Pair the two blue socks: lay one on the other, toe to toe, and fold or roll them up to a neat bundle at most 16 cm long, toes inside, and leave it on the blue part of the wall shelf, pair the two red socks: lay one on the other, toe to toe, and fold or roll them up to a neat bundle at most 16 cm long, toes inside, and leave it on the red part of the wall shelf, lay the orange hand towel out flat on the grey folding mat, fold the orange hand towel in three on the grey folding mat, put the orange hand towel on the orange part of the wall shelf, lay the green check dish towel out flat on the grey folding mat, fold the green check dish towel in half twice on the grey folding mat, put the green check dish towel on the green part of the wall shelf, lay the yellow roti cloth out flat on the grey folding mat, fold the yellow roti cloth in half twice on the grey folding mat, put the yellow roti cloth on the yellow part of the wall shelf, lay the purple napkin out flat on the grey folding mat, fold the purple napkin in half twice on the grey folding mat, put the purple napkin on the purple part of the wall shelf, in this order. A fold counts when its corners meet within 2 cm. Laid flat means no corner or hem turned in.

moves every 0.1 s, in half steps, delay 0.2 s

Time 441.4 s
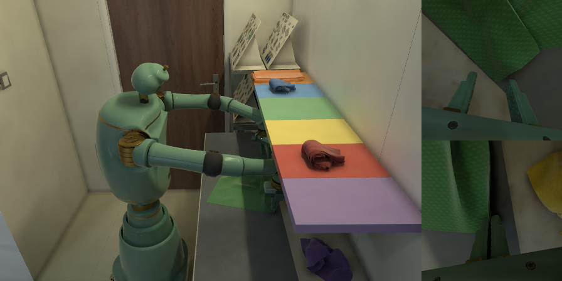C529 R559724509492599507600508498002e496651488 L566718603508600497452507588048e499655643

L501514502503532500500
L501514502503530500500e501504487
L500514500503530500500
L500514500501528502500
L500518500500526500500
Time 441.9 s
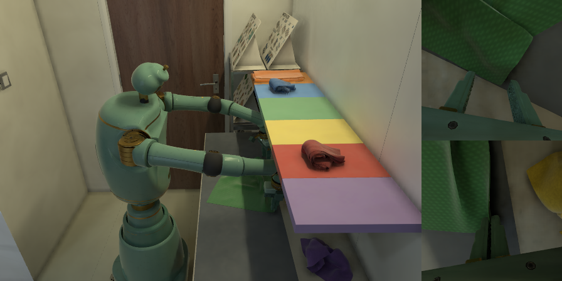C529 R559724509492599507600508498002e496650488 L566722603506600497485504599048e499657639

L500516500502522499500
L500508500500512500500
L499500498500504500500
hold
hold
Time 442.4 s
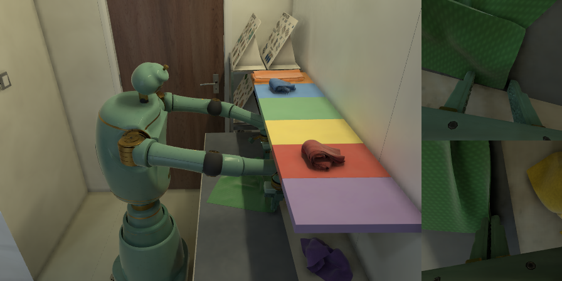C529 R559724509492599507600508498002e496651488 L566725602505600496498504600048e499660637

L498500501
L498502501
L500504500
L500506500
L500506500
L500508500
